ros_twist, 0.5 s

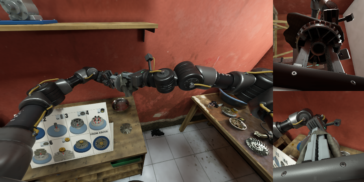R 541 125 392, 49 85 -21, 85 -52 -11, 3. L 548 162 340, -49 -85 21, -7 28 96, 33. Base. Camera 136 12 622, 77 11 -63, 14 -99 0

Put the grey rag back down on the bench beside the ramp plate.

right_twist: {linear: {x: -0.049, y: -0.103, z: -0.008}, angular: {x: -0.14, y: 0.05, z: -0.02}}
right_gripper: {position: 0.006}
left_twist: {linear: {x: 0.000, y: 0.000, z: 0.000}, angular: {x: 0.00, y: 0.00, z: 0.00}}
left_gripper: {position: 0.001}
cmd_vel: {linear: {x: 0.000, y: 0.000}, angular: {z: 0.000}}
